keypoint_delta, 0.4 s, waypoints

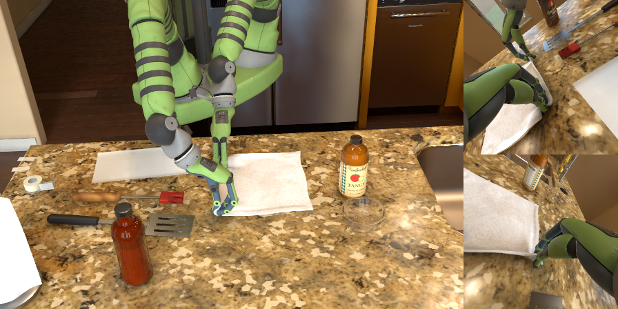R -84 853 1042, 1 100 -2, 97 -1 -25, 0, tips 15 32 146, 24 47 145, 6 48 144. L -76 856 1245, 0 100 0, -2 0 100, 2, tips 14 -33 146, 23 -49 143, 6 -50 144. Camera 878, -3 56 83, 100 6 0

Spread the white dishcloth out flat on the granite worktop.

R490504498499499504499500504t501516499i497490495m500495497 L489505500501499497500499506t501486499i499508497m501505497
